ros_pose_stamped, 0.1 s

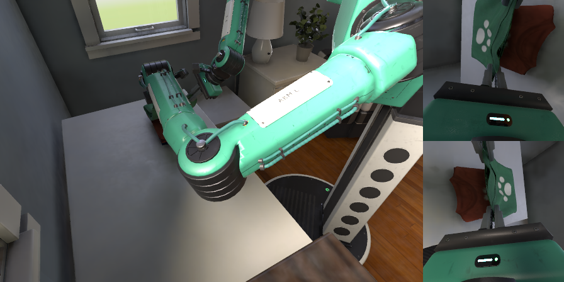R 575 84 145, 66 3 -75, 64 -55 55, 6. L 661 174 142, 35 -43 -84, -65 54 -54, 7. Base. Camera 237 789 628, 26 -70 -67, -94 -34 0
right_pose: {position: {x: 0.5753, y: 0.0839, z: 0.1449}, orientation: {x: 0.819, y: 0.450, z: 0.318, w: 0.159}}
right_gripper: {position: 0.0058}
left_pose: {position: {x: 0.6613, y: 0.1737, z: 0.1418}, orientation: {x: -0.393, y: 0.874, z: -0.277, w: 0.073}}
left_gripper: {position: 0.0071}
base: {forward: 0.0000, left: 0.0000, turn_left: 0.000}

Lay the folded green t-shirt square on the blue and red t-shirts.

right_pose: {position: {x: 0.5699, y: 0.0881, z: 0.1384}, orientation: {x: 0.810, y: 0.452, z: 0.326, w: 0.181}}
right_gripper: {position: 0.0054}
left_pose: {position: {x: 0.6561, y: 0.1779, z: 0.1351}, orientation: {x: -0.389, y: 0.868, z: -0.298, w: 0.084}}
left_gripper: {position: 0.0067}
